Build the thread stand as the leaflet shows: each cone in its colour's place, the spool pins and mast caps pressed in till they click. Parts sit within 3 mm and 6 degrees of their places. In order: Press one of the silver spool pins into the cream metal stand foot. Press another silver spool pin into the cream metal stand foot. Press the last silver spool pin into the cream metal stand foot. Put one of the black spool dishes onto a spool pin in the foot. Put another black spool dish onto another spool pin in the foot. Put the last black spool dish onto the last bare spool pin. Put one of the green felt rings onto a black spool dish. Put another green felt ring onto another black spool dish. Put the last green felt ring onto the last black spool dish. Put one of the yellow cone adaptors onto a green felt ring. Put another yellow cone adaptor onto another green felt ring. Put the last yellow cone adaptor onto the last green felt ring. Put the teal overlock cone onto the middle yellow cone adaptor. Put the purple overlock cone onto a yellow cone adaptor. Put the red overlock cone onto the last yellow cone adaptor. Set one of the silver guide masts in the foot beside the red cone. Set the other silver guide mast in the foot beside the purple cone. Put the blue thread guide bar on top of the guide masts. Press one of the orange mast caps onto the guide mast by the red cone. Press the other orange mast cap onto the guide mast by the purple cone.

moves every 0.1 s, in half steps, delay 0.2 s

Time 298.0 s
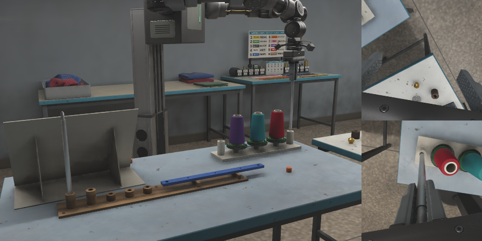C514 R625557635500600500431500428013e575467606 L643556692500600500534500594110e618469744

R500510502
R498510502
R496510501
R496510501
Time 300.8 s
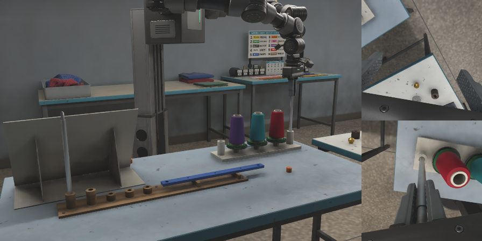C514 R625573635501600500431501428013e574479609 L643556692500600500534500594110e618469744

R498498500500500502500
hold
hold
hold
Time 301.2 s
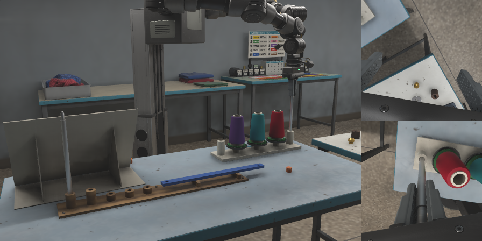C514 R625573635500600500431500428013e574479610 L643556692500600500534500594110e618469744

hold
R498500500500500500531
R498500500
R498500498500500502500
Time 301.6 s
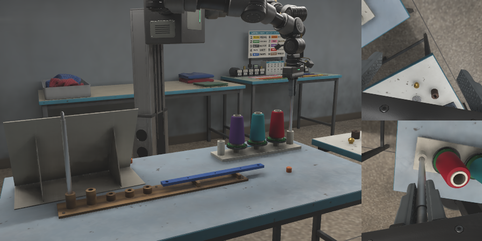C514 R625573635501600500431501428014e574479610 L643556692500600500534500594110e618469744

hold
hold
hold
hold
hold
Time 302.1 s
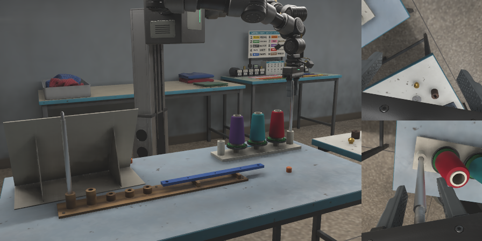C514 R625573635500600500431500428044e574479610 L643556692500600500534500594110e618469744

R514490487
R531480470
R544476450
R550474437
R531474422500508500500
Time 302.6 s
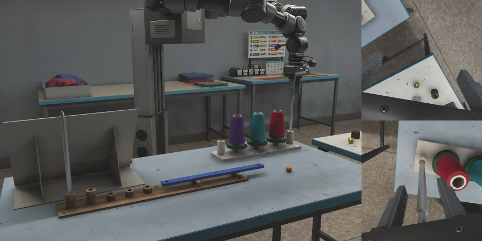C514 R629571631500600500431500428044e574479614 L643556692500600500534500594110e618469744

R500476409500516500500
R476478395500522500500e499458364
R465476392500522498500e486452350
R458478398500522498500e475462364
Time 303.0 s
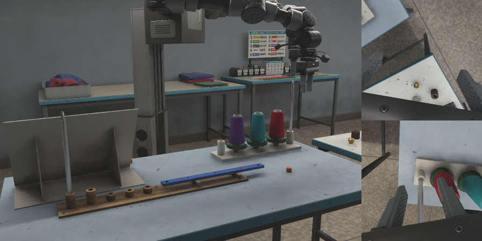C514 R633566613499600500425500434044e574476602 L643556693500600500534500594110e618469744

R453482407500522500500e468474384
R449484415500520502500
R444488420500520502500
R437490419500518500500
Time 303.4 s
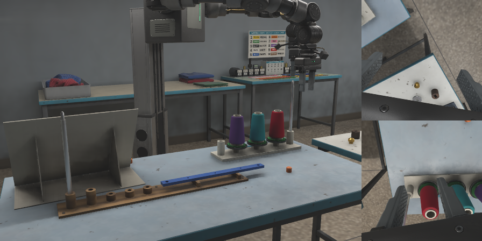C514 R624561591501600500415500447044e567469575 L642556692500600500534500594110e618469744

R434492422498514500500
R428492423498512500500
R422492426498512500500
R415492433498512500500
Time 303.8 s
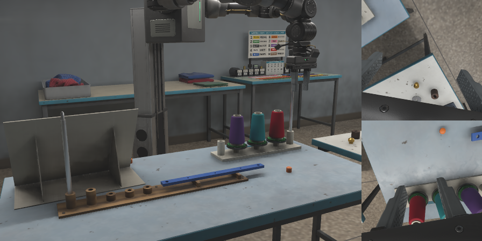C514 R610559574501600499409500458044e555467554 L643556692500600500534500594110e618469744

R408492439498510500500e420486425
R405492443498508500500e419484431
R403492446496508501500
R406492447498510500500
